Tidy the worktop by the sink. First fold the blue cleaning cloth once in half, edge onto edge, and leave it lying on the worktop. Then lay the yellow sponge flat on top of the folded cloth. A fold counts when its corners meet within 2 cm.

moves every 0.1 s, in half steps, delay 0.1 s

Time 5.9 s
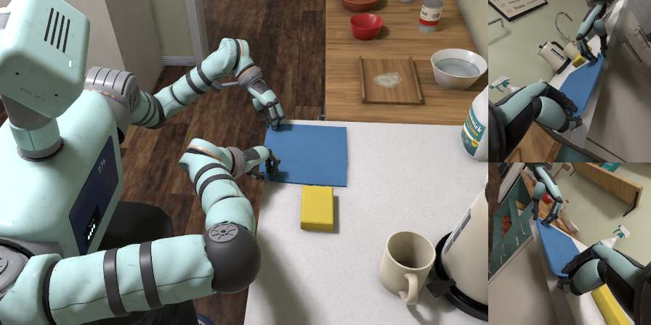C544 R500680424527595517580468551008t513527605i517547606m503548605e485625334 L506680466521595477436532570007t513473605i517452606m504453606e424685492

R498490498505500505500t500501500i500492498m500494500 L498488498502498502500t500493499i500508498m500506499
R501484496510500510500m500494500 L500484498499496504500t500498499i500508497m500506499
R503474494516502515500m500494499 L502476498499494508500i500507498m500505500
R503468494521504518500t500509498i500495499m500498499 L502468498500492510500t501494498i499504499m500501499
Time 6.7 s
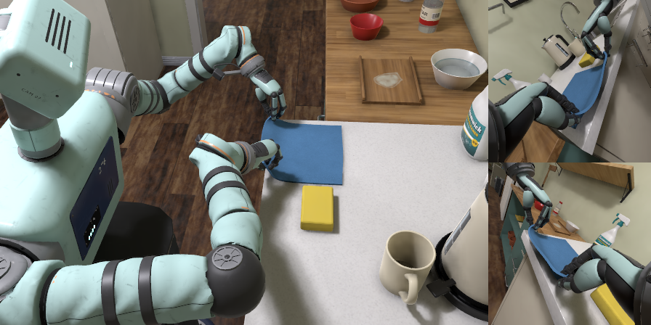C544 R502672424509593536587475543001t513529605i519542605m503542605e486626325 L507671466513597478428525565000t512469605i517457606m503458605e428677500

R503484496514502513500 L500484498m501506497
L498492498t502480492m500507497
R498496500 Li495510495
hold
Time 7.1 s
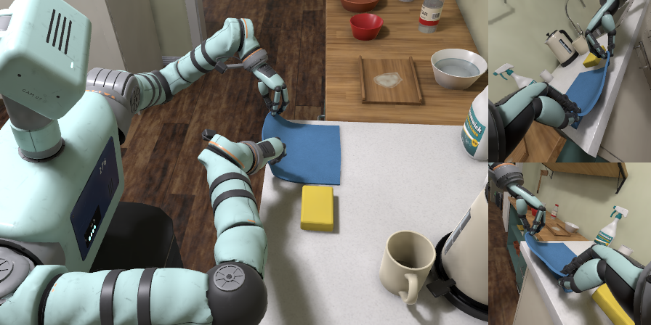C544 R503668424501589546590479539000t513529605i519542605m503543605e487627320 L508668466509597478424521561000t513466604i522461605m504457605e429672502

Lt502480492i495511495m501508496
L498496498i497513494
hold
R496498497
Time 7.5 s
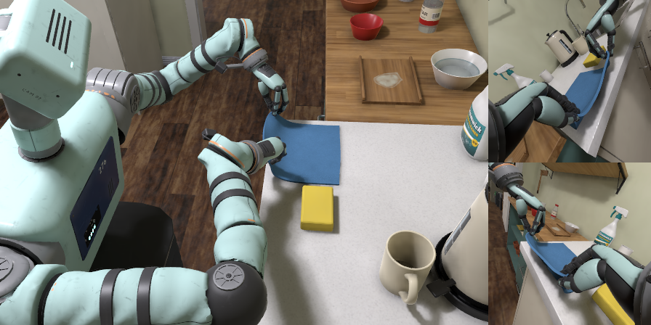C544 R503668424501589546590479539000t513529605i519542605m503543605e487627320 L508668466509597478424521561000t512466604i519459605m505458606e430672502

R500496498502502502500 L500496498500498502500
R520488493504510509500 L521486496504492511500
R541480489507518516500 L545478490507486520500
R559480489509524520500 L563480487508482522500e572434517
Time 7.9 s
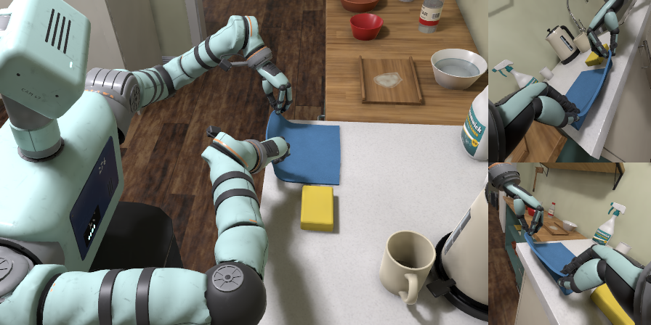C544 R506667423499588547592482534000t513529605i519542605m503543605e487627320 L512667465504598480420515559000t512465604i519459605m505458606e432669504

R568488486508524522500 L574486487510480522500e582436505
R568496486509522520500 L575496489510480522500e582444495
R568506486509522518500 L573504489509480520500
R565516488507520518500 L569514488507482516500
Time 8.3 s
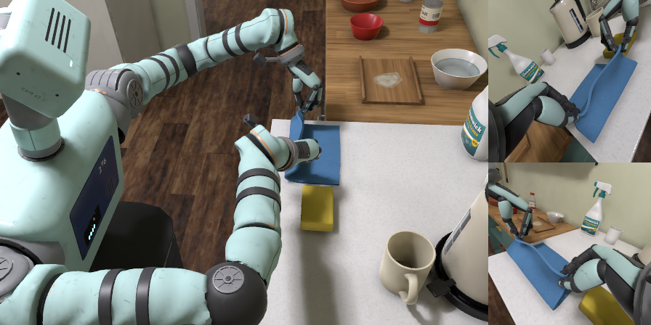C544 R523666420494584554599498514000t513529605i519542605m503543605e486627320 L529666463487598487411494545000t513465604i519459605m505457606e453652505

R559524487505518515500 L565522490508484514500
R545532490504514511500 L550528491506488509500
R530532493503510507500 L534530492505492507500
R515528495502506502500 L517528495
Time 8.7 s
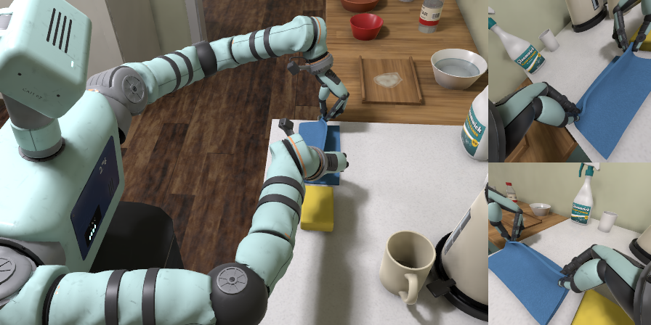C544 R533672419491581558600507505000t513529605i519541605m503543605e486631322 L540672461479597490409484538000t513465604i519459605m505457606e463651500

R507520497502504500500 L509522496502498500500
R503510496 L503510496
L498500498500498500500
hold
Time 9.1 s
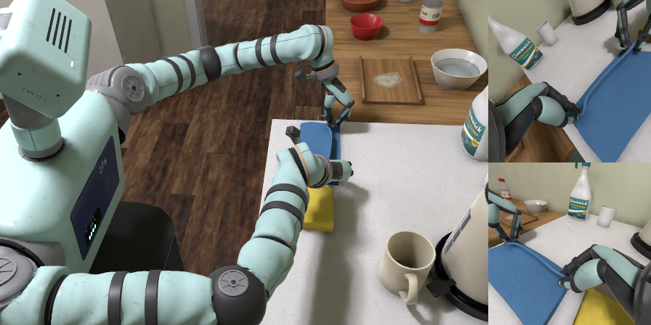C544 R535676418492581559600508502000t513529605i519541605m503543605e486634323 L543676461478597490408483536000t513465604i519459605m505457606e466653498

hold
hold
R496496499
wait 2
Rt502521492i497487494 Lt502481492i497512494m499508496
Rt501508498i499500500m500506501 Lt501495498i499499500m499495500
Rt500481502i500526503m500529503 Lt500524503i500474504m498471503
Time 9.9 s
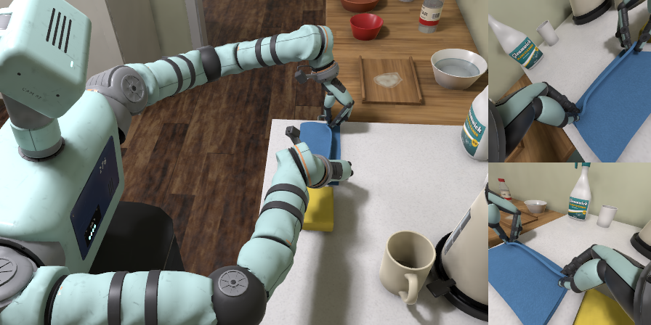C544 R535676418492581559600508502001t512529605i518542606m503544606e486634323 L543676461478597490408483535000t512465604i519458606m504456606e466653498

Rt500462499i500543500m500540501 Lt500543500i501457500m499456500
Rt500460498m500538499 Lt501544498i500458498
Rt500474496i499526496m500522497 Lt500528496i498474495m500480497
Rm500511497 Lt500511497i498490497m501491497
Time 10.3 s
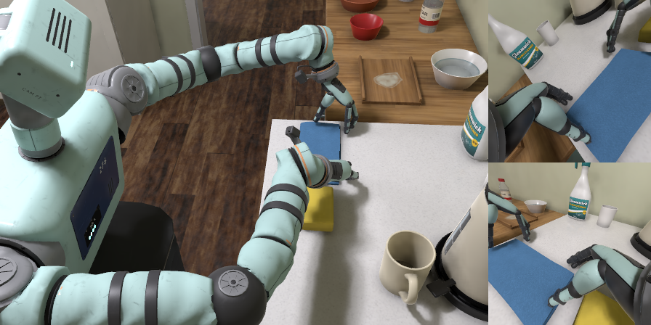C544 R535676418492581559600508502080t512493604i518584606m503586607e486634323 L543676461478597490408483535080t513507604i519415606m503414607e466653498

hold
hold
Lm500499500
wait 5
R498496498 L500496498
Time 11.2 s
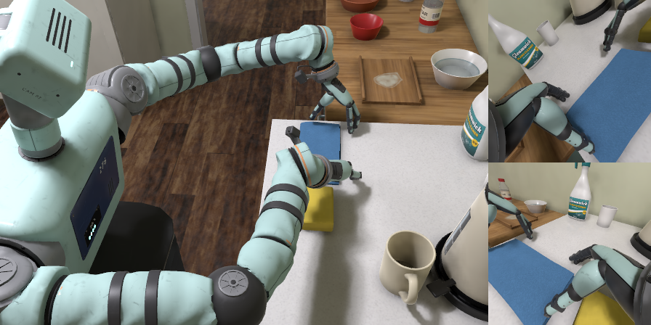C544 R535676418492581559600508502081t512489603i518587605m503590605e486634323 L543676461478597490408483535080t512510603i518411604m504410605e466653498

R500496498 L503494496
R503494496 L503494496
R505492497 L505492497
R507488497 L507488497
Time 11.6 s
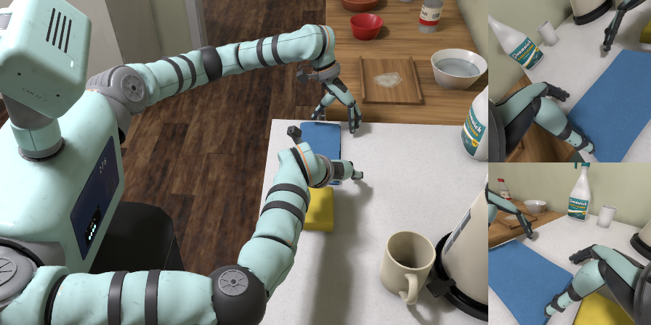C544 R536676418492581559600508502081t512489603i518587605m503590605e486634323 L544676461478597490408483535080t512510603i518411604m504410605e466653497

R507484497 L509484498
R507478497 L507476497
R503468494 L503470494e516494491
R495450485494492497500e502466488 L495458481503498496500
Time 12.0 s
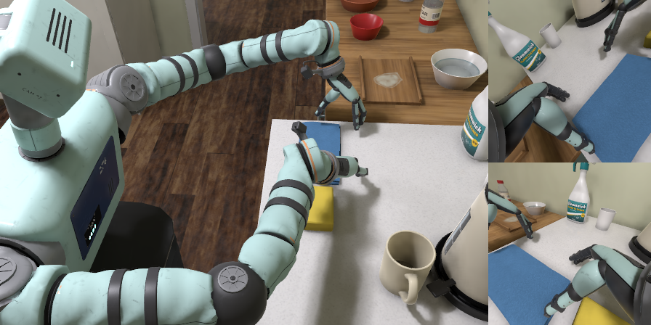C544 R538671418492581559600508502081t512489603i518587605m503590605e486632323 L546672460478597490408483535080t512510603i518411604m504410605e469651496

R483436470491482492500e503454472 L488448463503494492500
R470430456488476490500 L480452441503492492500
R456430443484474489500 L475462426505492493500
R447438435484472489500 L472472420505492493500
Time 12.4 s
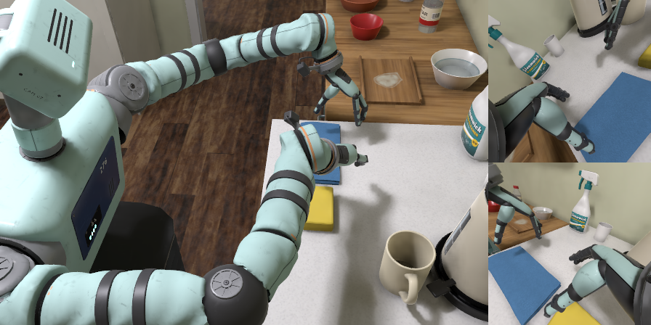C544 R534659411490586551599503515081t512489603i518587605m503590605e486624317 L543663451483598492406486531080t512510603i518411604m504410605e471647496

R443444435483472491500 L471482417503492492500
R441452434483472491500 L471488417503494492500e524502478
R439456432483470491500 L470492419503494492500
R438460430481470490500 L471494417503494492500
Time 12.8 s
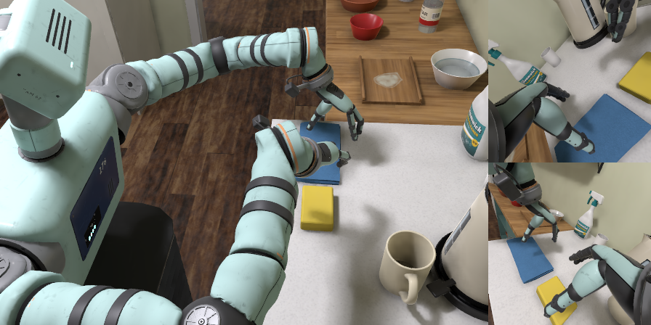C544 R520647394488593536592497538081t512489603i518587605m503590605e481613298 L537660431490599495403491524080t512510603i518411604m504410605e476644492

R436464429482472488500 L471498415503494492500
R434468429484472489500 L473502418503492492500
R434472429483470491500 L473506418503492494500e542506449
R434474429481470490500 L473512418503494494500
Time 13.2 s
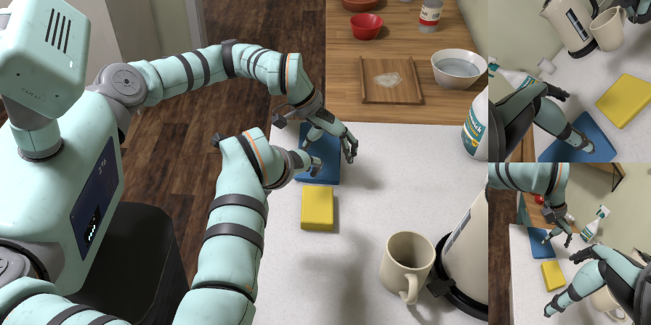C544 R508642380491597524584494555081t512489603i518587605m503590605e476608287 L532661415495600498402495519080t512510603i518411604m504410605e482643486

R434476429481472490500 L474518420503494492500
R434480429481472490500 L478522433501496494500
R435484431483470491500 L485524448501496496500
R441488434483472491500 L491516472
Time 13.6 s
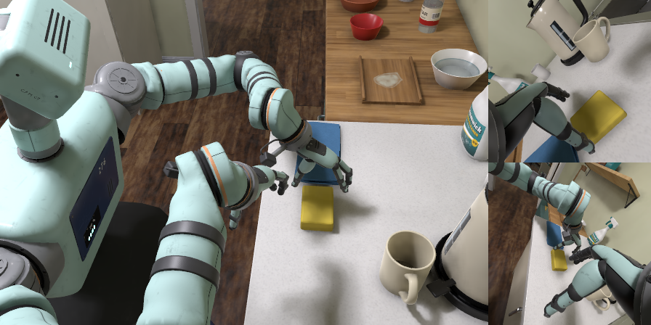C544 R494637364496600509570496572081t512489603i518587605m503590605e465604273 L527666399499600500401499514080t512510603i518411604m504410605e490644474

R448490442485476493500 L496504491
R467494468489484496500
hold
R498498500
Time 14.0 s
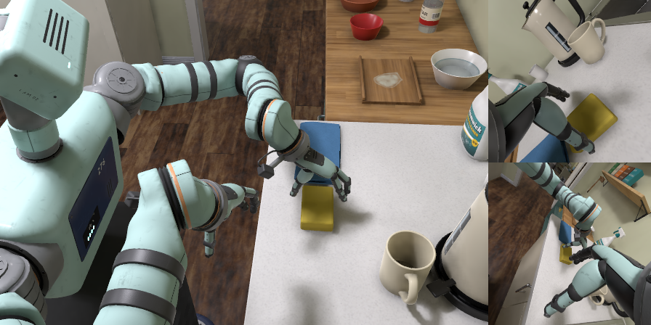C544 R485636354501600500558499581081t512489603i518587605m503590605e455603264 L526668397500600500401500514080t512510603i518411604m504410605e492645471

hold
hold
hold
hold
L497496504
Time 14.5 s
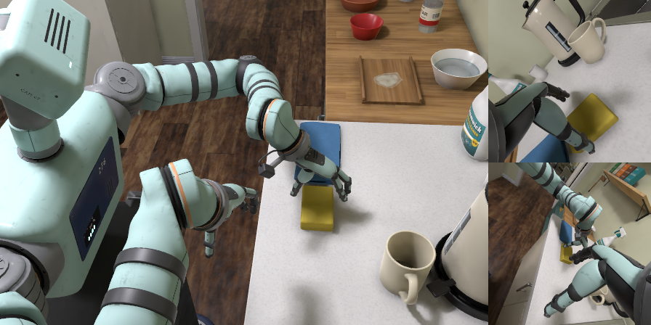C544 R485636354500600500558500581081t512489603i518587605m503590605e455603264 L526668397500600500401500514080t512510603i518411604m504410605e492645471

hold
hold
hold
L496514501t500490501i500505501m500506500
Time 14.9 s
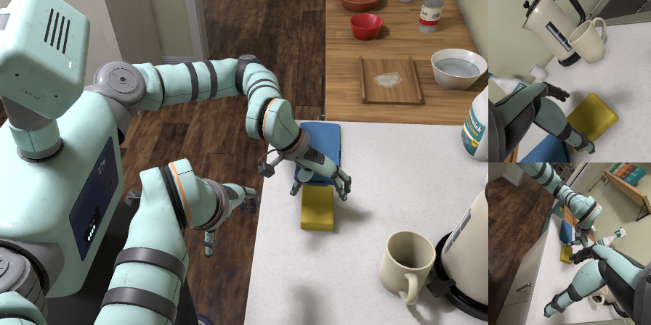C544 R485636354500600500558500581081t512489603i518587605m503590605e455603264 L526668397500600500401500514080t512510603i518411604m504410605e492645471

L495532503500498498500i500511501m500511500
L495536503i500512501m500512500
L496530501t500494500i500508499m500506500e492532497
L498522500t500495500i500501499m500505500
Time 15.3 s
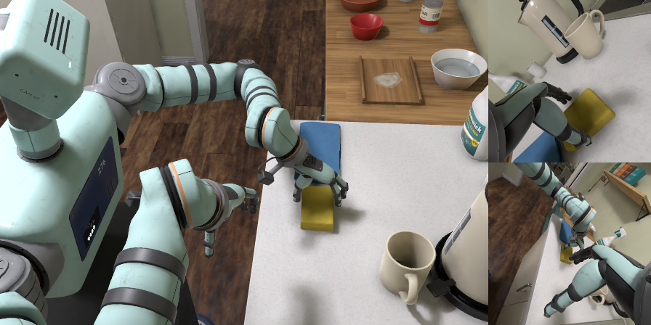C544 R485636354500600500558500581081t512489603i518587605m503590605e455603264 L526674398501600500401501513065t513500604i518423606m504421605e490651472

L498516500t500497500i500499500m500501500
L498506500t500492500i500503500m500503500
Lt501488500i500507500m500504500
Lt501487500i500508500m500505500
